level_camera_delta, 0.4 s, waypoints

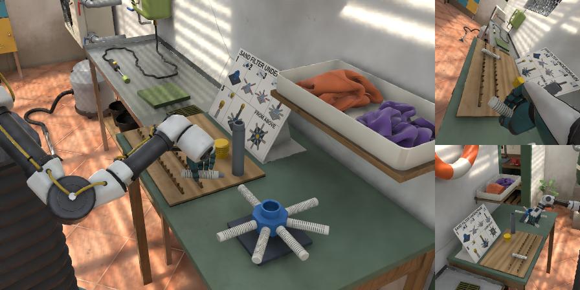R -66 724 1016, 2 99 14, 0 -14 99, 18, tips 15 29 124, 20 62 126, 4 62 125, -13 61 122, -27 59 110. Base. Camera 832, 0 53 85, 100 1 0

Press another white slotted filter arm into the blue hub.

R552520415500520499485t499522492i500486495m500495498r500498499l500500500 B500500500
